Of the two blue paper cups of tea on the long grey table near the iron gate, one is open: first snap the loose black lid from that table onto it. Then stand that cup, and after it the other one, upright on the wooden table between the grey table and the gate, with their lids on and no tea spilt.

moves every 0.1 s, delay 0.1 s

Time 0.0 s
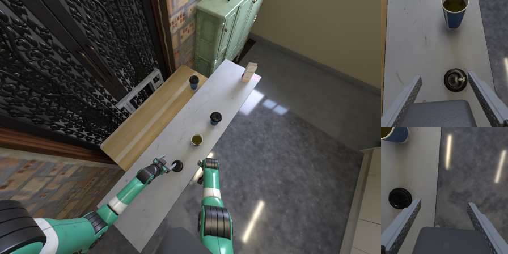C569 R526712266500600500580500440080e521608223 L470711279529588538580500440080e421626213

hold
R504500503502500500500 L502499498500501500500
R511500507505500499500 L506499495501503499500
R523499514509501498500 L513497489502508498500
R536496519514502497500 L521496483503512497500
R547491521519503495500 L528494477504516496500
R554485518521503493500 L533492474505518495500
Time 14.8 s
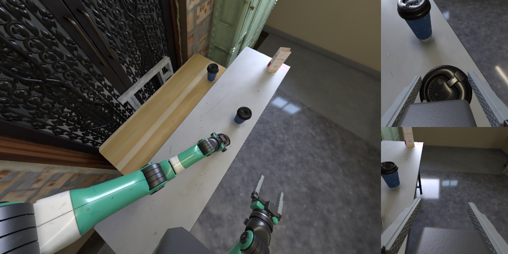C569 R583645241563547562571500429080e502628160 L550678301556575535553500415080e465614248

L500480500501500497500
L494478497503500494500
L485476491506500490500
L478474486509500487500
L471477481510500485500
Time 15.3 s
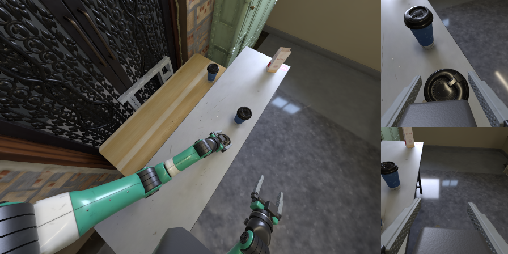C569 R583645241562547562571500429080e502628161 L547670299561570538553500415080e460618245

L465484477510500485500
L463496476508500487500
L465505477506500490500
L472510482504500493500
L480510487
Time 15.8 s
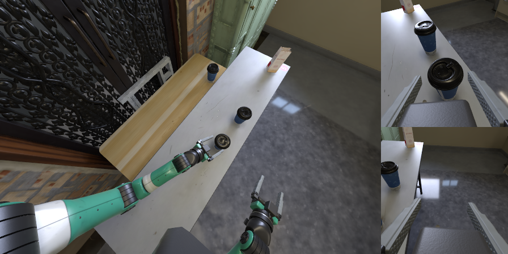C569 R583645241562547562571500429080e502628161 L533666290572553545553500415080e438627232

L489506493
L495503497
hold
hold
hold
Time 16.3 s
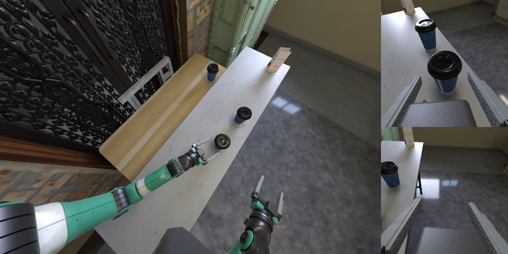C569 R583645241563547562571500429080e502628161 L529668288573551546553500415080e432628228

hold
R500503500 L500503500
R500509500e500509500 L500509500e500509500
R500518500e500518500 L500518500e500518500
R500527500e500526500 L500526500e500526500
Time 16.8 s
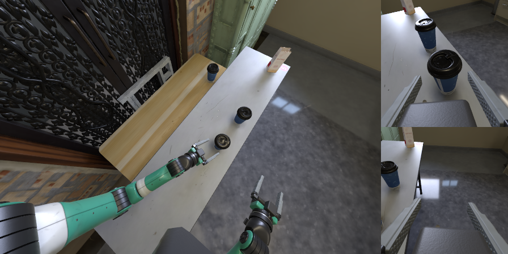C569 R583646241563547562571500429080e502628160 L529670288573551546553500415080e432628228

R500532500e499528499 L500532500e501528500
R500533500e499527499 L500533500e501527500
R500530500e499527499 L500531500e501527500
R500527500e500527500 L500527500e500527500
R500527500e500527500 L500526500e500527500
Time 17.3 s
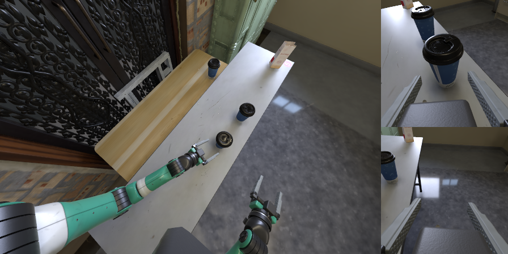C569 R582648239563547562570500429080e500627159 L528671286573551545553500415080e431628228

R500527500e500527500 L500527500e500527500
R500526500e500527500 L500527500e500527500
R500526500e500527500 L500527500e500527500
R500525500e500527500 L500524500e500527500
R500520500e501527501 L500520500e499527499
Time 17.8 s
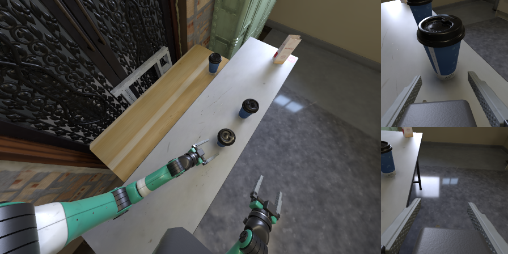C569 R586650237562547562571500429080e505630156 L532673283573551546553500415080e435630224

R500513500e501520501 L500513500e499519499
hold
hold
hold
hold
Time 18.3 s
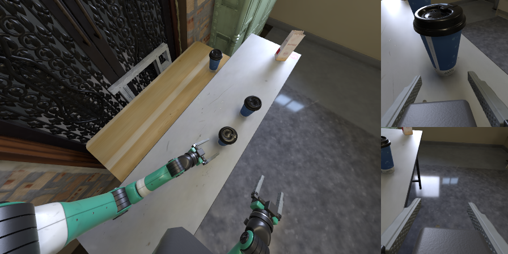C569 R584649245563547562571500429080e503632164 L530672291573551546553500415080e432632232

L506501504
L513502508
R500500500 L524504514501500499500
L530505518
L534504521
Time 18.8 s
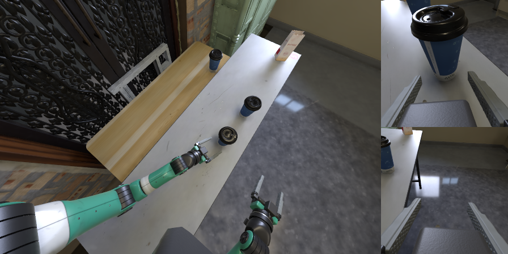C569 R584649245563547562570500429080e503632164 L534673294573550546553500415080e436631234

L534502521
L530501519
L525500516
L519500513
L515500510
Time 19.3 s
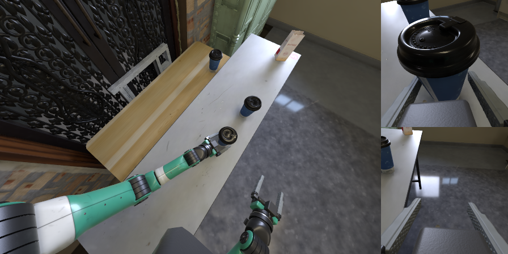C569 R584649245563547562570500429080e503632164 L547674302574549546553500415080e450628243

L510500506
hold
hold
L500500500500500500496
hold
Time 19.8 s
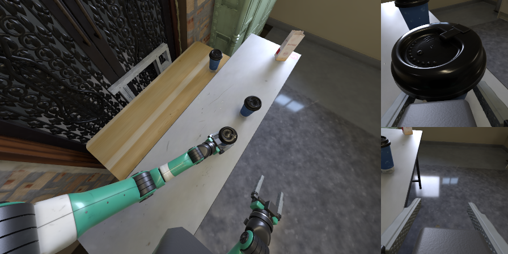C569 R584649245563547562570500429080e503632164 L551674304574550546553500415080e455625246

hold
L500501500500500500496
hold
L500500499500500500496
L500500499500500501506
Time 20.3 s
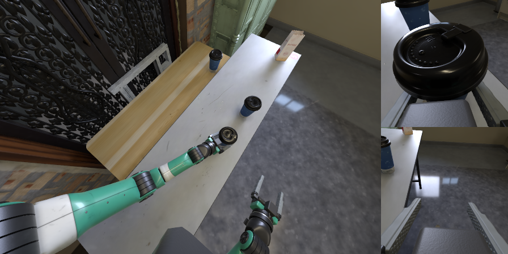C569 R584649245563547562570500429080e503632164 L551674305574549546553500415074e455625246

L500500499500500500506
L500500500500500500506
L500500500500500500506
L500500500500500500506
L500500500500500500506
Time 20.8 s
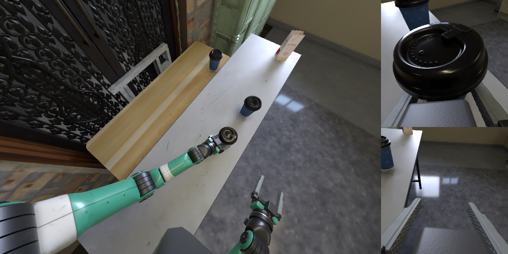C569 R584649245563547562570500429080e503632164 L551674304573550546553500415071e455625246

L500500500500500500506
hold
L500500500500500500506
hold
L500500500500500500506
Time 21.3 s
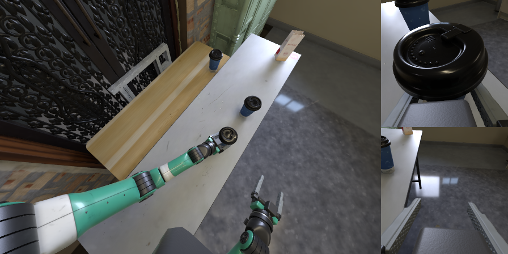C569 R584649245563547562570500429080e503632164 L551674304573550546553500415069e455625246

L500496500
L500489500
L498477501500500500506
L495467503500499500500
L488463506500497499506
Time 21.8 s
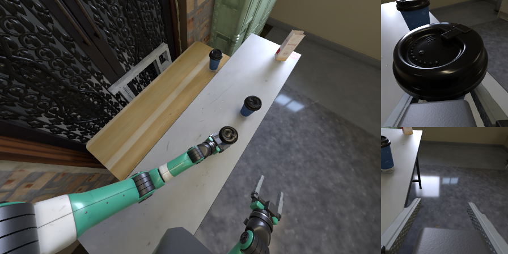C569 R584649245563547562571500429080e503632164 L550670304573550546553500415068e454626245

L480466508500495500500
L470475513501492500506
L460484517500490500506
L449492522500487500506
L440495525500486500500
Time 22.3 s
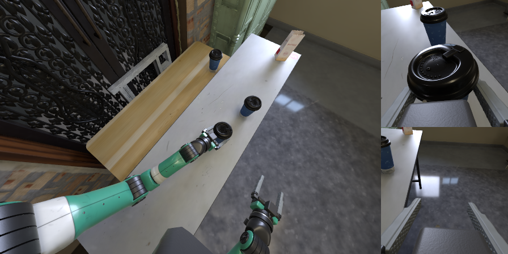C569 R584649245562547562571500429080e503632164 L539659309569550553561500421080e447628242

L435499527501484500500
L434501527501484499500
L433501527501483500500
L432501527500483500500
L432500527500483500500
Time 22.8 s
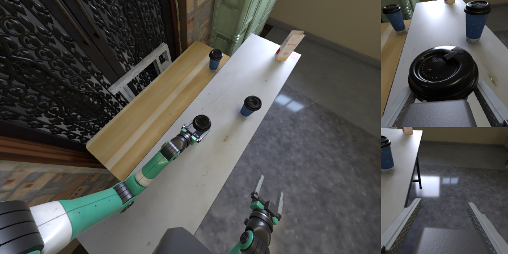C569 R584649245562547562571500429080e503632164 L512659320556550566577500436079e436631237

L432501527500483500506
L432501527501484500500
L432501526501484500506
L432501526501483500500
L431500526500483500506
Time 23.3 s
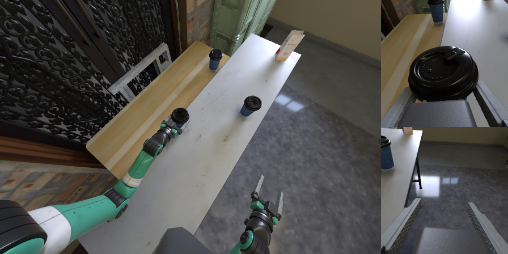C569 R584649245562547562571500429080e503632164 L484659331539550577589500455077e429632231

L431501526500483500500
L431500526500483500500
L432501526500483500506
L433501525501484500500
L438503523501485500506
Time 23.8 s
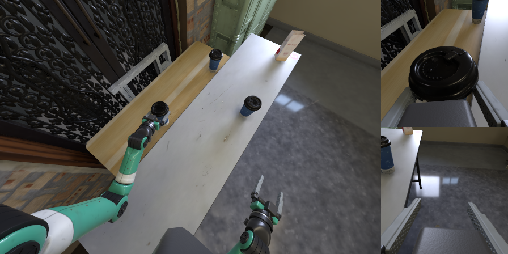C569 R584649245562547562571500429080e503632164 L456660342520550584597500477076e428632230

L445506520500486500500
L456511516500489501500
L467515512500492501500
L479518508500495500500
L489517504500497500506
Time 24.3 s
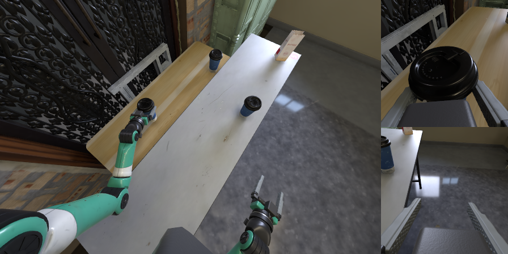C569 R584649245563547562571500429080e503632164 L436664349506550587600500493075e429632234

L496511502
hold
L500501500
hold
hold
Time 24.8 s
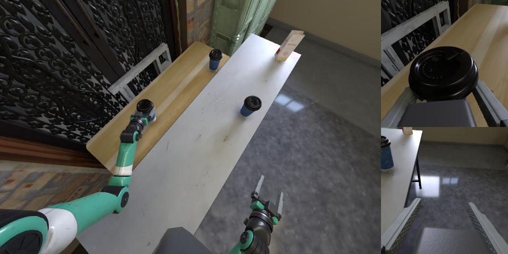C569 R584649245563547562571500429080e503632164 L434668350504550587600500495075e429632235

hold
L500502500
L500505500
L500508500
L500508500
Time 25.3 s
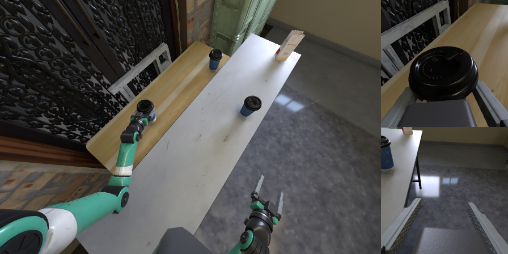C569 R584649245563547562570500429080e503632164 L434669349504550587600500495075e429632235

L501506497
L502505494
L504506492
L504506491
hold
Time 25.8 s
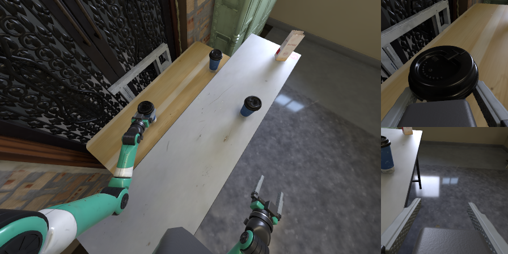C569 R584649245563547562570500429080e503632164 L435671348504549587600500495075e429632234

hold
hold
hold
hold
L501503499499500499506
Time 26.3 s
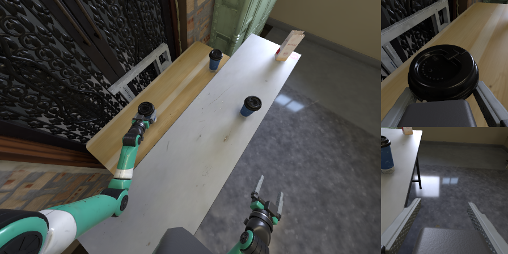C569 R584649245563547562570500429080e503632164 L435671347504549587600501495075e429632233

hold
hold
hold
hold
hold
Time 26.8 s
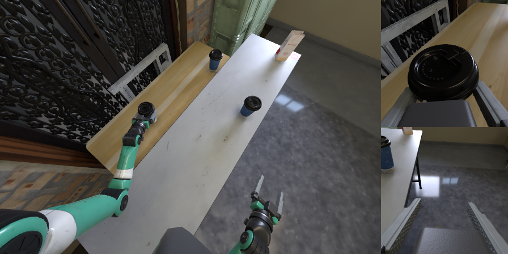C569 R584649245563547562570500429080e503632164 L435671347504549587600500495074e429632233

L501502500499500500510
L501503500
L501502500
hold
L500500500
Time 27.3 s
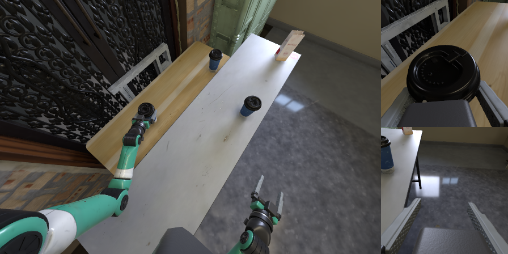C569 R584649245563547562571500429080e503632164 L436672347504550587600500495080e429632233

L500501500
L500502500
L500507500
L500514500
L500521499
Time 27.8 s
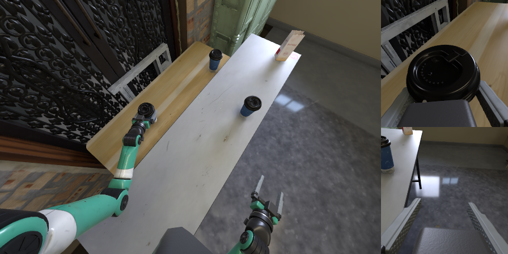C569 R584649245563547562570500429080e503632164 L436672347504549587600500495080e429632233

L500525500499500499500
L500522500
L500520498
L500513490499500500500
L499507481
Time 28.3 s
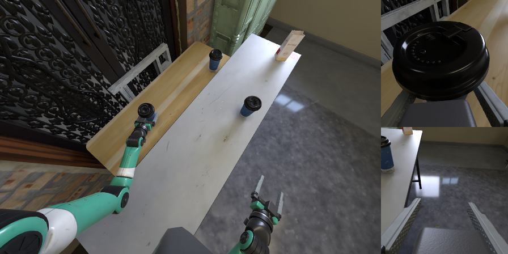C569 R584649245563547562571500429080e503632164 L436682347504550586600499495080e429632235

L499501468
L499497459
L501489452500501500500
L505481449500503500500
L513474449500505500500
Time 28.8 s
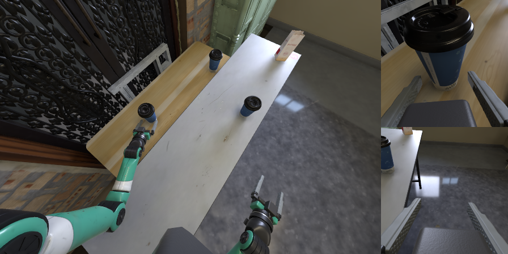C569 R584649245563547562570500429080e503632164 L435681332505551586600499495080e428632223

L520472453500508500500
L526475464501509500500
L530480478501510500500
L537487498501510500500
L544493516500511500500
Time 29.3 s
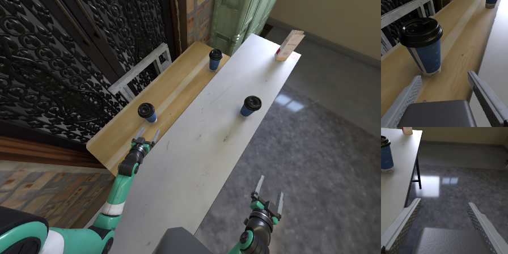C569 R584649245563547562570500429080e503632164 L444671316514551585599500484080e423627205

L548500533500511499500
L548505542500511499500
L543508544500509499500
L537508540500507500500
L527507532500505500500
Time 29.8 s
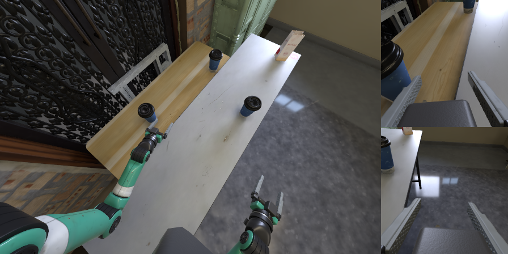C569 R584649245563547562570500429080e503632164 L463671330526550582595499470080e425631220

L519505523500504500500
L510503512
L504501505
hold
hold
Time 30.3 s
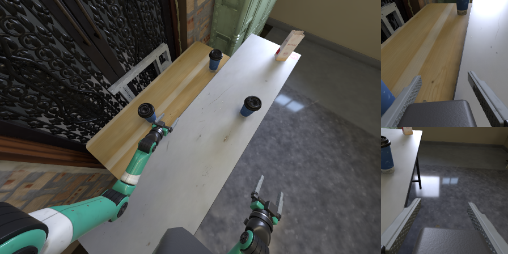C569 R584649245563547562570500429080e503632164 L469673337530550581594499466080e429632231

B501499499
B504499492
B511498479
B519496463
B526494449
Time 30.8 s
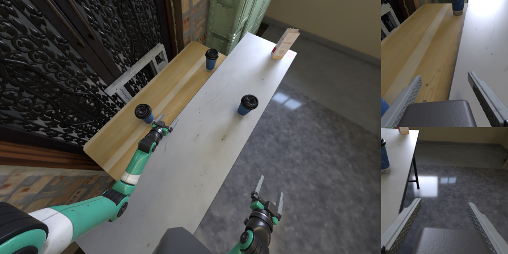C569 R585647241563547561570500428080e503629161 L471671334530551581594499465080e429630227

B532492437
B537491428
B540490422
B541490420
B540490421
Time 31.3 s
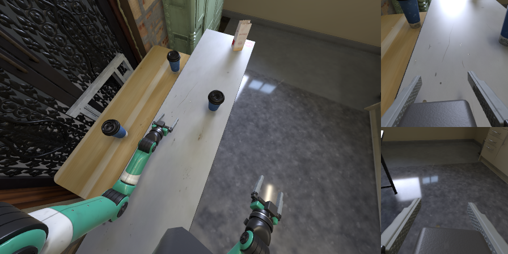C568 R588648243564547561569500427080e505631164 L477672338532550580593500464080e431631230

B537491426
B532492435
B527494447
B520496461
B512498476
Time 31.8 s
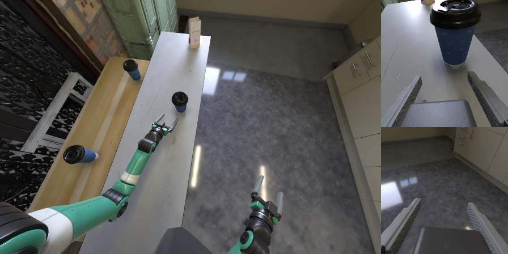C569 R587645243562547562571500429080e505628162 L473669336530550581594499466080e431628228

hold
hold
hold
hold
hold
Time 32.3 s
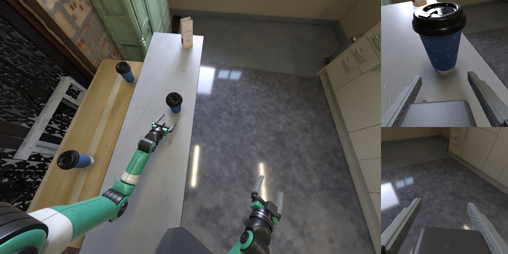C569 R585644240562547562571500430080e504626159 L470668332529550581594499467080e430627225

hold
L502501506
L505502514
L509503525
L511502533501500500500
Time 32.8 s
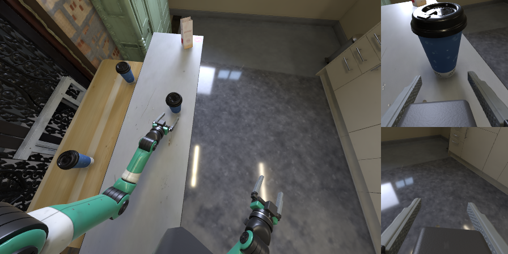C569 R585644240562547562571500430080e504626159 L471668334529550581594499467080e431627227

L513502537
L513501536
L512500532
L510500527
L507500521
